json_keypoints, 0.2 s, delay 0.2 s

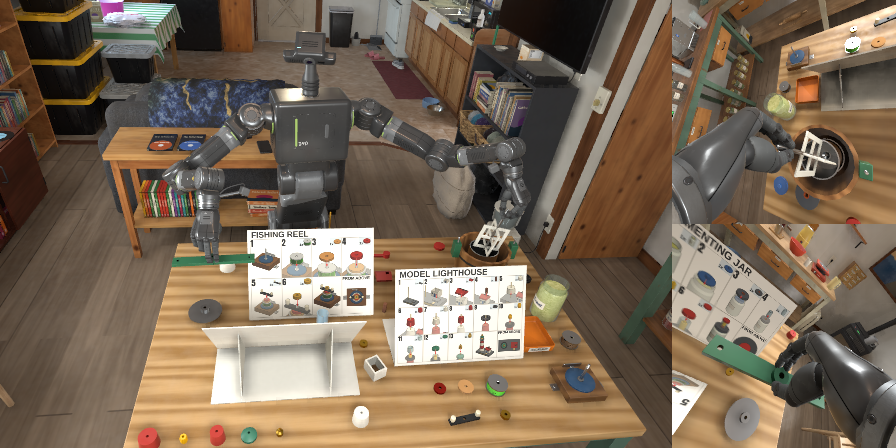R 499 -395 290, 5 -2 -100, 98 -20 5, 21, tips 15 27 124, 24 61 126, 7 64 125, -10 43 56, -22 42 51. L 501 564 324, -21 -10 -97, -87 -42 24, 0, tips 16 -40 124, 24 -52 126, 7 -55 125, -10 -41 60, -22 -40 54. Base. Camera 1568 -361 1161, -78 24 -58, 25 97 6
{"right": {"points": [493.3, -392.9, 410.3, 479.5, -391.1, 289.4, 519.1, -399.2, 291.5], "thumb": [15.3, 26.8, 124.0], "index": [23.7, 60.9, 125.6], "middle": [7.2, 63.8, 125.1], "ring": [-10.0, 43.3, 55.5], "little": [-21.9, 41.9, 50.5]}, "left": {"points": [526.9, 576.3, 440.3, 492.6, 559.7, 326.1, 510.1, 568.2, 321.3], "thumb": [15.7, -40.0, 124.2], "index": [24.1, -51.5, 125.5], "middle": [6.6, -54.8, 125.4], "ring": [-9.7, -41.5, 59.9], "little": [-21.6, -40.2, 54.1]}, "base": [0.0, 0.0, 0.000]}

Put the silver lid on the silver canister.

{"right": {"points": [493.2, -393.1, 410.8, 486.6, -392.6, 290.3, 511.9, -397.7, 291.6], "thumb": [16.5, 44.8, 118.3], "index": [22.7, 52.5, 122.6], "middle": [6.6, 55.6, 122.0], "ring": [-10.3, 42.7, 55.6], "little": [-21.5, 41.9, 50.5]}, "left": {"points": [522.3, 574.8, 434.9, 488.0, 558.2, 320.6, 505.5, 566.7, 315.9], "thumb": [15.9, -44.2, 122.9], "index": [23.6, -49.9, 125.0], "middle": [6.4, -51.7, 123.6], "ring": [-9.8, -41.9, 60.4], "little": [-21.4, -40.2, 54.0]}, "base": [0.0, 0.1, 0.000]}
